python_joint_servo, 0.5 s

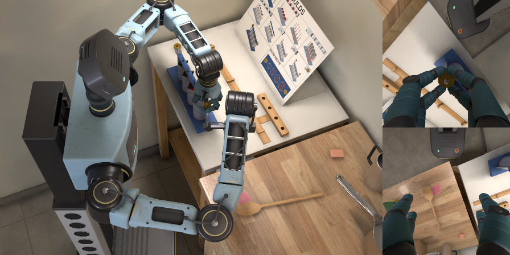R joints 85 17 -65 100 89 -114 -8, 410 -17 268, 0 0 -100, 0 100 0, 112, tips 19 -66 131, 19 66 131, -19 66 131, -19 -66 131. L joints 62 69 -66 136 -98 95 -135, 344 223 138, 0 0 -100, -94 34 0, 1, tips 19 8 130, 19 -10 130, -19 -7 130, -19 10 130. Torso joints 773. Base. Camera 276 -747 1550, 1 53 -85, 100 -1 0
right.servo_j([1.480, 0.293, -1.142, 1.744, 1.549, -1.982, -0.145])
right.gripper.move(0.112)
right.move_thumb(0.019, -0.066, 0.131)
right.move_index(0.019, 0.066, 0.131)
right.move_middle(-0.019, 0.066, 0.131)
right.move_ring(-0.019, -0.066, 0.131)
left.servo_j([1.085, 1.204, -1.149, 2.370, -1.718, 1.665, -2.363])
left.gripper.move(0.001)
left.move_thumb(0.019, 0.008, 0.130)
left.move_index(0.019, -0.010, 0.130)
left.move_middle(-0.019, -0.007, 0.130)
left.move_ring(-0.019, 0.010, 0.130)
torso.move(0.773)
base.move(0.000, 0.000, 0.000)

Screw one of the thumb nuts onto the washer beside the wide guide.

right.servo_j([1.480, 0.295, -1.142, 1.745, 1.549, -1.982, -0.145])
left.servo_j([1.092, 1.202, -1.154, 2.368, -1.716, 1.666, -2.425])
left.gripper.move(0.003)
left.move_thumb(0.018, 0.008, 0.130)
left.move_index(0.019, -0.011, 0.131)
left.move_middle(-0.019, -0.009, 0.131)
left.move_ring(-0.019, 0.011, 0.131)
